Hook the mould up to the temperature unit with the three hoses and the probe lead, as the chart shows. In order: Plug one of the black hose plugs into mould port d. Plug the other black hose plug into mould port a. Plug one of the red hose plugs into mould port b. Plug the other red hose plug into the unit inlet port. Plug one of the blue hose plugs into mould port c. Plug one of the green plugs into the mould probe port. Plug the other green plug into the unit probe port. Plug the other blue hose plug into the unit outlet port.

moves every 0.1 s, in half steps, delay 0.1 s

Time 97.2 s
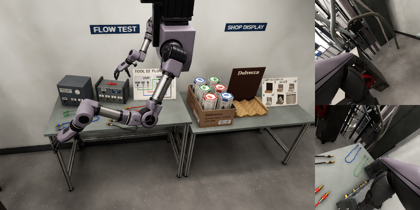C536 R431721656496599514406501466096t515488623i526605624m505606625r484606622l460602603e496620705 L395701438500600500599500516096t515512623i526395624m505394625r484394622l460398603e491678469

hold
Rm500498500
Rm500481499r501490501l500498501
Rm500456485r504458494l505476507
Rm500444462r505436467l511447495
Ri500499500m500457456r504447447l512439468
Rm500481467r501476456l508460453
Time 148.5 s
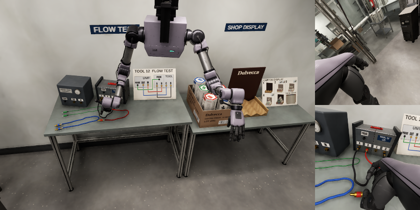C536 R393775601456590500522511597012t515527608i523566610m505543574r489540566l473538559e435703645 L611712481500600500507500600096t515512623i526395624m505394625r484394622l460398603e603689581

R500528500e500530500 L500528500e500530500
R500542500e500542500 L500544500e500542500
R500546500e502544499 L500548500e498544501
R500546500e502542499 L500546500e498544501
R500538500e500542503 L500536500e502542499
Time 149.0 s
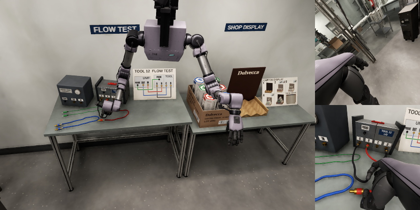C536 R392785601456590500522511597012t515527608i523566610m505543574r489540566l473538559e435710644 L611722481500600500507500600096t515512623i526395624m505394625r484394622l460398603e603697581

R500520500e498526504 L500518500e502526499
R500504500
hold
hold
hold
R500518500
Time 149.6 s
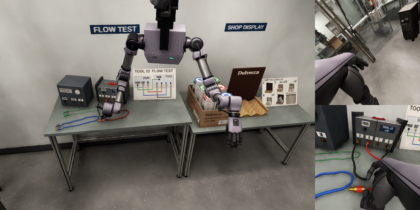C536 R392788601456590500522511597012t515527608i523566610m505543574r489540566l473538559e435716645 L611725481500600500507500600096t515512623i526395624m505394625r484394622l460398603e603703581

R501534502
R503542503
R501540502
R500534500
R500524500
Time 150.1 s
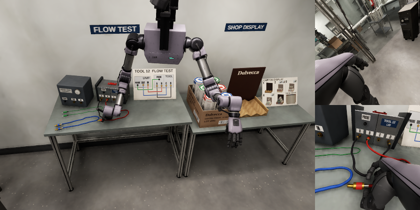C536 R393796601456590500522511597012t515527608i523566610m505543574r489540566l473538559e437717641 L611725481500600500507500600096t515512623i526395624m505394625r484394622l460398603e603703581

R500512500
hold
hold
hold
Rt500503500i500496500
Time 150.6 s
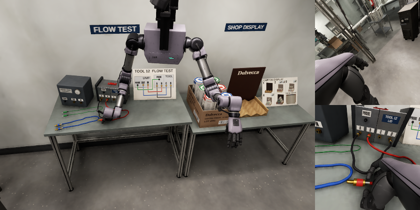C536 R392799601456590500522511597013t515527608i523566610m505543574r489540566l473538559e438718639 L611725481500600500507500600096t515512623i526395624m505394625r484394622l460398603e603703581

Rt500504500i499495500
hold
Rt500503500i499495500
Ri499495500
Rt500502500i500495500
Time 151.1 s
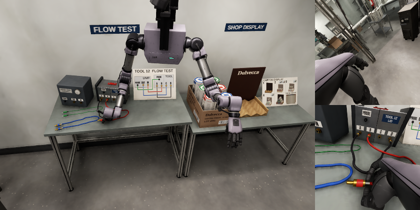C536 R392800601456590500522511597005t515531608i522560610m505543574r489540566l473538559e438718640 L611725481500600500507500600096t515512623i526395624m505394625r484394622l460398603e603703581

Rt500502500i500495500
Rt500503500i500499500
Rt500504500
Rt500504500i500501499
Rt500504500
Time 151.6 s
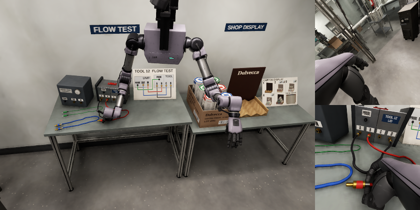C536 R393800601456590500522511597001t515534609i522557610m505543574r489540566l473538559e438718640 L611725481500600500507500600096t515512623i526395624m505394625r484394622l460398603e603703581

Rt501501499i500496498m500500499
Rt501503497i499493497m500500497r500500498l500500498
Rt501505496i499491496r500500497
R500490500t501504498i500495498m500500497r500500497l500500497
R500470500t501503499i500497499m500500497r500500497
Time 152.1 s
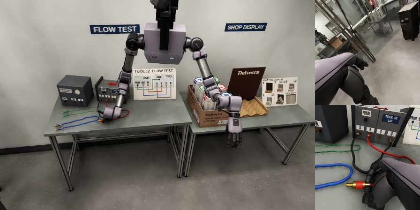C536 R393799601456590500522511597000t515535608i522555609m505543572r489540564l473538558e438718640 L611725481500600500507500600096t515512623i526395624m505394625r484394622l460398603e603703581

R487456503497508503500m500500497r500500497l500500498
R469456507492524509500m500500497r500500497l500500498
R449464514490540513500t501504499i500496498m500500497
R437474518487548516500m500500497r500501498l500501498
R428478520484552516500m500501498
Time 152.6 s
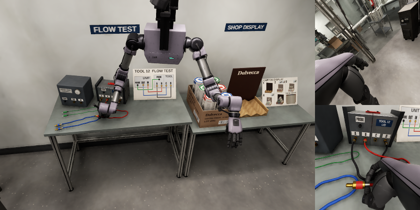C536 R385790603450587505541519589000t515534608i522555610m505544567r489540560l473538555e430714644 L611725481500600500507500600096t515512623i526395624m505394625r484394622l460398603e603703581

R423480522484554516500t501505498i499495498m500501498r500501498l500501498
R423480522486554517500t501506497i499494497m500501498r500501498
R423480522486554517500t501507497r500501498l500501498 L500500500
R425480523484554516500t502508497i500493496m500500498r500501498
R425480523484554516500
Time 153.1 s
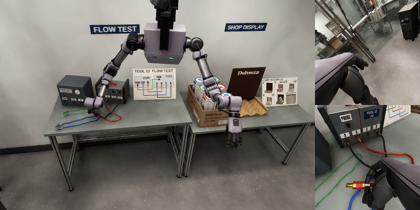C536 R364784610443579520573539556000t515535608i522555610m505545564r488542557l472539552e408703646 L611725481500600500507500600096t515512623i526395624m505394625r484394622l460398603e603703581

R425478525484554516500r500501499
R428478526481554515500
R429478524481552515500
R429476524483554517500
R432478525483554517500
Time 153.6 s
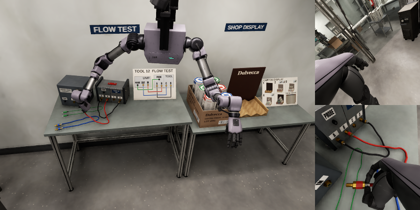C536 R345778617445575537582556508000t515535609i522555610m505545563r488543556l472540551e393687647 L611725481500600500507500600096t515512623i526395624m505394625r484394622l460398603e603703581

R435480525481554515500
R444488526481550515500
R452498527483544514500
R468522524488532510500
R484548521494516505500t501507497
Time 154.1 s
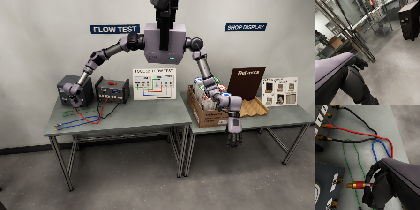C536 R330775625455575549567565463000t515535608i522555610m505545563r488543556l472540551e385676647 L611725481500600500507500600096t515512623i526395624m505394625r484394622l460398603e603703581

R501560517
R506552513
R504532507
hold
R500504500t502506497i500494497l500501499
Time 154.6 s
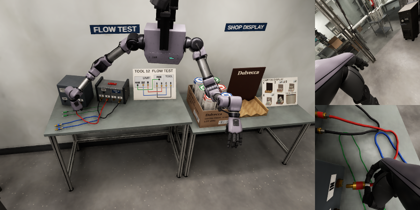C536 R330787629456575549565564459000t514535608i522555610m505545563r488543556l472540551e392688640 L611725481500600500507500600096t515512623i526395624m505394625r484394622l460398603e603703581

Rt502504498i500496498
Rm500500502r500499501l500500501
R502500499r500499502l500499502
R501498502498502501500m500500503r500499503
R501498502494506502500l500499502
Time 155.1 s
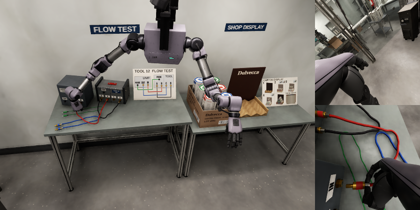C536 R330787629456575549565565459000t514535608i522555610m505545565r488542557l472540552e392688639 L611725481500600500507500600096t515512623i526395624m505394625r484394622l460398603e603703581

R503496503491508502500
R504496505490508500500
R502496506492506499500
R502498506
R502500506
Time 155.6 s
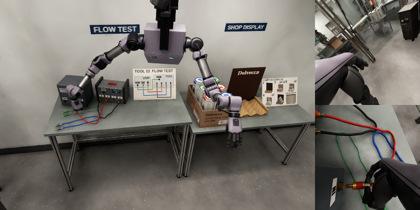C536 R330786630458578547561562451000t514535608i522555610m505545566r488542559l473539554e390684645 L611725481500600500507500600096t515512623i526395624m505394625r484394622l460398603e603703581

R499500506
R499500506
R499500506
R501500504
hold
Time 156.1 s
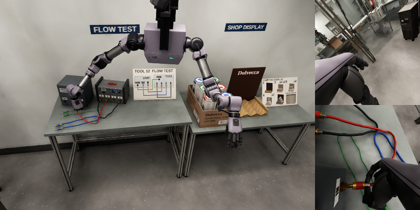C536 R331787631458578546562562451000t514535608i522555610m505545566r488542559l473539554e390683646 L611725481500600500507500600096t515512623i526395624m505394625r484394622l460398603e603703581

hold
R502498509m500499501
R503496516t502507497i500493496m500499500
R502496522t502508497i499492496m500500498r500500499l500501499
R500498526t503510496i499491495r500501498l500501498
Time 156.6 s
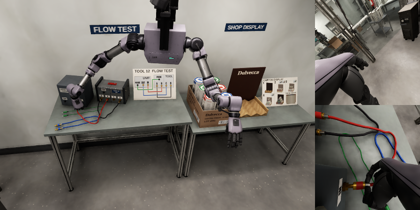C536 R331786632458578546562562451000t514535608i522555610m505544566r488542559l473539554e389682648 L611725481500600500507500600096t515512623i526395624m505394625r484394622l460398603e603703581

R501500530t503511495i499489494m500501498
R501500530t503513494i499487492m500501498r500501498l500500498
R501500536t504514493i499485491
R499498537t505514492i499483488
R500500534t506513493i498481487
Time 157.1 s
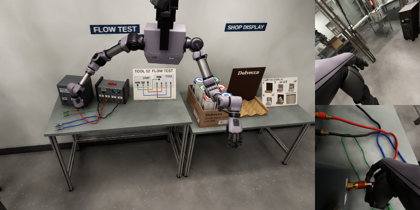C536 R331786635458579545561561450000t511539606i522557611m505545563r488543556l472540551e388679651 L611725480500600500507500600096t515512623i526395624m505394625r484394622l460398603e603703581

hold
hold
hold
R497502521
R494504515
R496502527
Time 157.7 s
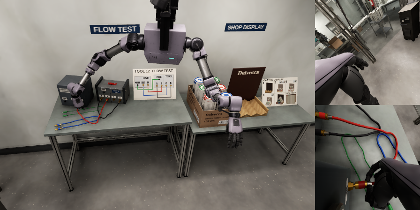C536 R331786635458579545561561450000t511540606i522557611m505545563r488543556l472540551e388680651 L611725480500600500507500600096t515512623i526395624m505394625r484394622l460398603e603703581

R497498541
R497498544
R498500538
hold
hold
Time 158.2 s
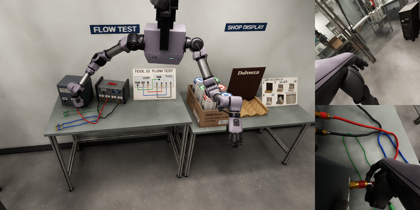C536 R331786636458579545561561450000t512540606i522558611m505545563r488543556l472540551e388679651 L611725480500600500507500600096t515512623i526395624m505394625r484394622l460398603e603703581

R497502515
R496504498
R497504497
hold
hold
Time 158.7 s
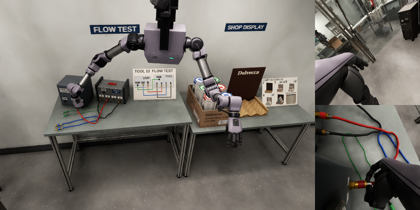C536 R331786636459578547561562451000t512539606i522556611m505545563r488543556l472540551e389681649 L611725481500600500507500600096t515512623i526395624m505394625r484394622l460398603e603703581

R497500497
R499500493
hold
R499500493
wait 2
Lm500501500
Lm500515500r501508501l500501501
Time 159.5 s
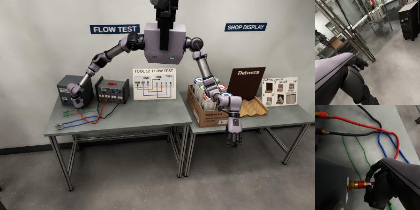C536 R331787636458578547562562451000t513539606i522556611m505545563r488543556l472540551e389682649 L611725481500600500507500600096t515512623i526395624m505394625r484394622l460398603e603703581

Lm500547485r503538496l504520506
Li500501500m500556465r505563470l511551498
Lm500544453r504555450l512562471
Lm500519463r502529453l508542452
Lr500505472l503516461
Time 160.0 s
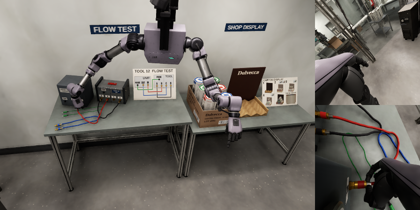C536 R331787636458578547562562451000t513538606i522556611m505545563r488543556l472540551e389682649 L611725481500600500507500600072t515512623i526396625m505454586r489459585l473458591e603703581

hold
Lr500499495l500500495
Rt505512495i499485489m500500501l500500501 L504500499t500497501i499508501m500500499r500500498l500499497
R500498497t504503498i500494494m500499505r500498504l500499504 L513498500499498498500t500493501i499511501
Rt503492501i501506498m500500507r500498507 L521498503499498496500t500490501i499513501
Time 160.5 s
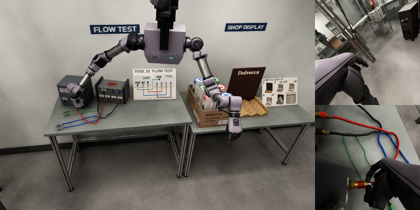C536 R331787636458578546562562451000t513538606i522556611m505545563r488543556l472540551e389682649 L612725481500600500507500600067t515511623i525400625m505456575r489460566l473463560e603703581

Rt502489502i501510499m500498508r500499507l501497506 L525500505498498494500t500489500i499511496
R505490493t502488503i501510500m500499507r500499507l500499506 L531500506496496493500t500490498i499511491
R516472484t501491502r500499507 L538498508496496493500t500490493i499510487
R528460462505500506500t500497500i500502500r500499505 L542498507496496493500t500489489i499509488
R538458433511498514500t500501500r500500501 L546498509496494493500t500489486i499509492
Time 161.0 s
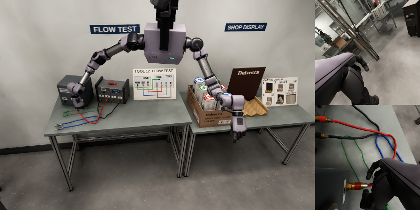C536 R333782633457577547561563452014t516525609i523567610m505543574r489540567l473538560e387677651 L620725482506600497504502600040t515494621i524420615m505456574r489460566l473462560e608702584

R548460414512498521500i500499500r500500498 L549498509497494490500t500489490i499510497
R552458408512498527500t500501500 L549496509497494490500t500490494i499510499
R553454413508498532500 L547498510497496490500t500489498i499505500
R555450413504498533500 L547498510495496491500t500494500i500504500
R558444419498500535500 L547498510495494491500t500497500
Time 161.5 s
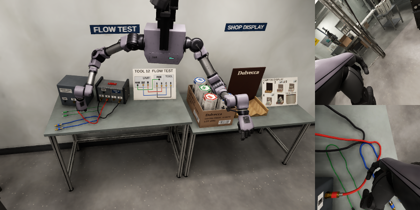C536 R345770610440561552545579459013t516527609i523566610m505543574r489540566l473538560e386674654 L634724485515599495499505600018t515477608i523432610m505456574r489460566l473462560e615700588

R558440426495500535500 L547496510497494490500
R561432432492500535500 L549498512497496490500t500499500
R560430438488500533500 L550496511497496490500t500501500
R561424442485500533500 L550498511497494490500t501497499i500504498m500500499r500500499l500500499
R560420448485500533500 L547496510495494491500t500499500i500500499m500501500
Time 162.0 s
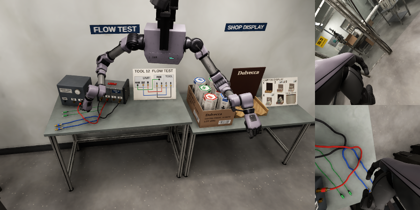C536 R360751591424544548520586452013t516527609i523566610m505543574r489540566l473538560e394686654 L647723487524597492495509599015t515475608i523434610m505456574r489460566l473462560e622697593

R559416452484500531500 L547496510495496491500t500498499i500502499m500501500
R557414456482502528500 L549496512497496490500t499499500i500498501m500500501
R555410460480504527500 L549498512498496491500r500500501
R553408464481504524500 L549496512498494491500t500500501
R555406466481504524500 L549496512497494490500
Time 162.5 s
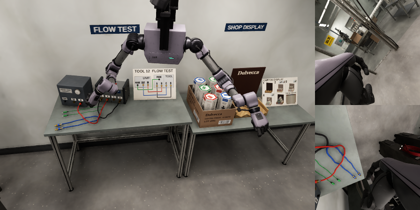C536 R375728579415532542497577437013t516527609i523566610m505543574r489540566l473538560e411703650 L660722490532594491492513599012t515473608i523435609m505457575r489460566l473462559e628693597

R551406468479504522500 L546496512495496491500
R550404469480504519500 L547496513495496491500
R548402473481506518500 L547496513497496490500
R547400475480506517500 L544496510498496491500
R545398476480506514500 L543496511498496491500
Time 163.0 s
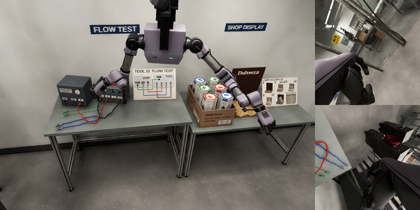C536 R389701571412525540482561423013t516527609i523566610m505543574r489540566l473538560e434717634 L673721493541591489489517598013t515473609i523434609m505457575r489460566l473462559e633690601

R542396478482506510500 L539496512496496493500
R542392481482508510500 L535496510498498494500
R540394485482508507500 L529496507498498494500
R540390488483508504500 L526498507498498494500
R536392491484506503500 L521498506499498496500
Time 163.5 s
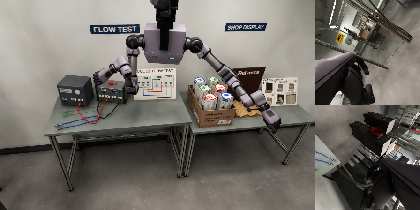C536 R400673567413527541473543414013t516527609i523566610m505543574r489540566l473538560e456717603 L683720496547588488487520597013t515473609i523434609m505457575r489460566l473462559e637686603

R536390494483506501500 L521498506499498496500
R537392498483504501500 L515496503
R533400502483504501500
R527416504486502501500 L501500502
R521434506490500500500
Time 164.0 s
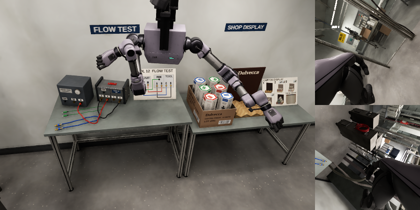C536 R409646567415534540468528409013t516527609i523566610m505543574r489540566l473538560e472697571 L687719497549586488487521597013t515473609i523434609m505457575r489460566l473462559e638685604

R514456507493500501500
R505480503
hold
hold
hold
hold
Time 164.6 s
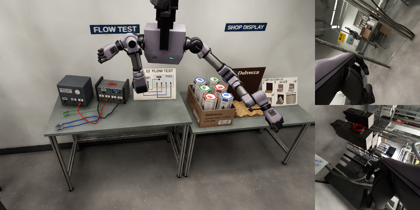C536 R411638568415535539468524408013t516527609i523566610m505543574r489540566l473538560e476687563 L687719497549587488487521597013t515473609i523434609m505457575r489460566l473462559e638685604

hold
R500500497
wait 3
B500501499
B500501496
B500502492
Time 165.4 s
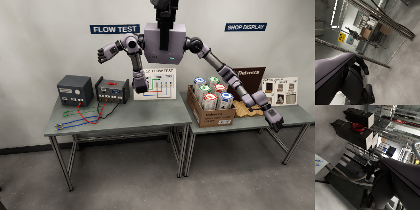C536 R411638568415535539468524408013t516527609i523566610m505543574r489540566l473538560e476687563 L687719496549587488487521597013t515473609i523434609m505457575r489460566l473462559e638685604

B501503487
B501505482
B501506477
B500507473
B500508469
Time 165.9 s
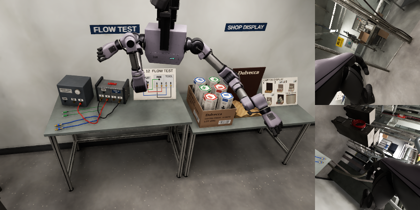C536 R409638574417535544462524411013t516527609i523566610m505543574r489540566l473538560e475687565 L680719485548586485493521598013t515473609i523434609m505457575r489460566l473462559e638685597

B501509465
B502510460
B502510456
B501511452
B501513448
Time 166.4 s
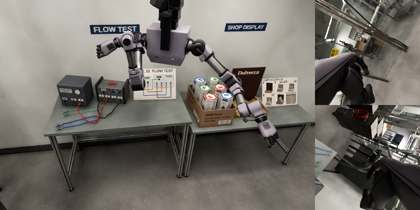C536 R407638589424535556450524417013t516527609i523566610m505543574r489540566l473538560e470687570 L661719462545586478507521598013t515473609i523434609m505457575r489460566l473462559e636685579

B502514444
B502515441
B502516437
B502517434
B502517431
